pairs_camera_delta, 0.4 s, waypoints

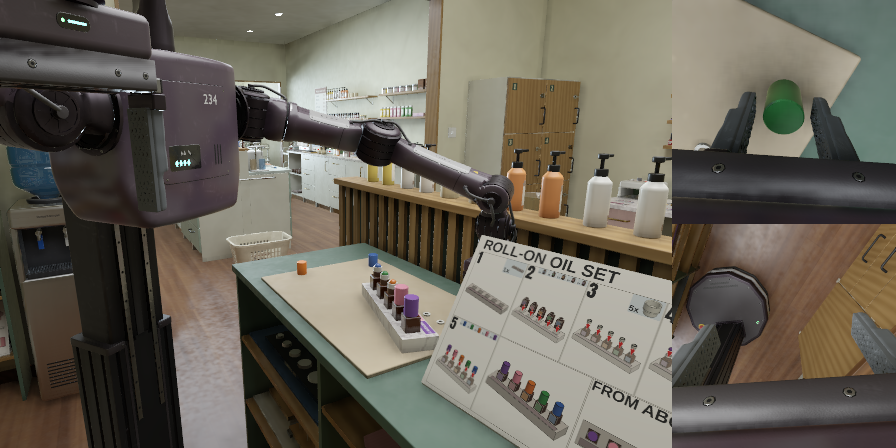R -165 -9 272, 1 97 23, -43 21 -88, 110. L 356 206 1021, 1 97 23, 73 15 -67, 45. Base. Camera 478, -1 -97 -23

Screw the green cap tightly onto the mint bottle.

R: position x=+0 y=+0 z=+0 rotation rx=+0.0 ry=+0.0 rz=-0.1 | L: position x=+1 y=+2 z=+1 rotation rx=+0.0 ry=+0.0 rz=-0.2 grip=-23 | base forward=+0 left=+0 turn_left=+0.0
